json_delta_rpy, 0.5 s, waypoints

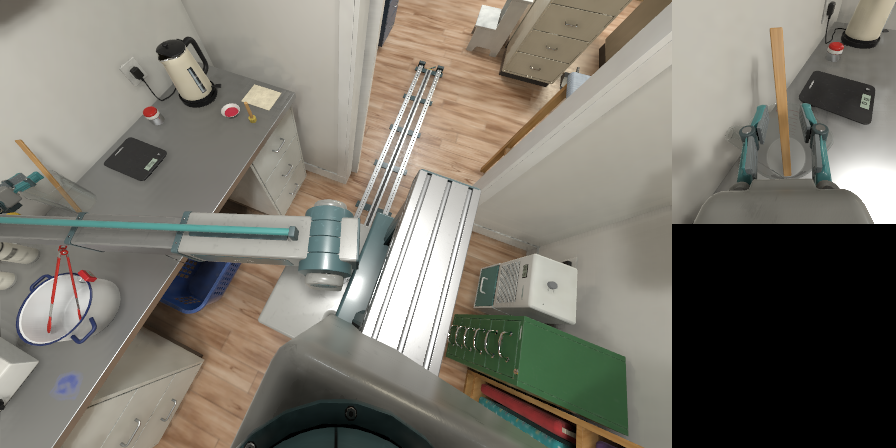R 1089 151 182, 46 -80 -39, -87 -49 0, 40. Base. Camera -22 119 825, 15 -33 -93, -92 -40 0

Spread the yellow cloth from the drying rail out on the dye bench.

{"arm": {"position": {"x": -78.1, "y": 36.3, "z": 43.3}, "rotation": {"roll": 17.2, "pitch": -12.8, "yaw": -5.8}, "grip": 0.33}}
